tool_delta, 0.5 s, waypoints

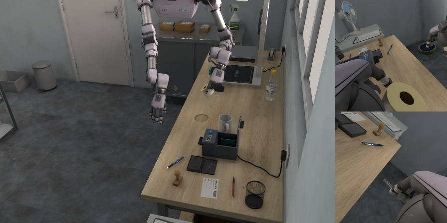R -91 1078 1617, 0 100 0, -26 0 -96, 96, tips 15 -12 123, 26 105 124, 5 106 125, -16 106 122, -40 102 103. L 207 977 1747, -31 95 8, 26 0 97, 41, tips 15 -8 125, 24 -83 126, 5 -45 62, -12 -43 56, -28 -40 50. Base. Camera 2061, -3 54 84, 100 5 0

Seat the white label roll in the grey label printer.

R500501500 L501499500500500500485t503480498i498519497m500500500r500500500l500500500 B585453543
